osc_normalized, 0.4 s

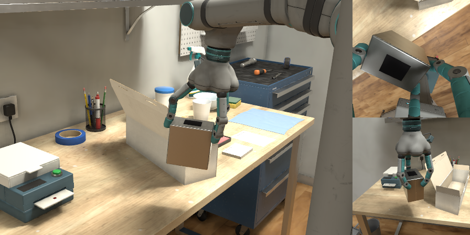R 551 184 235, 3 9 -100, -32 -94 -10, 98, tips 0 -97 178, 29 27 184, -28 27 183. Camera -437 436 598, 93 -17 -31, -16 -99 4

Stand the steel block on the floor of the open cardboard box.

[0.388, -0.398, 0.285, 0.044, -0.019, -0.565, 0.11, 0.000, 0.000, 0.000, 0.000, 0.000, 0.000, 0.000, 0.000, 0.000]
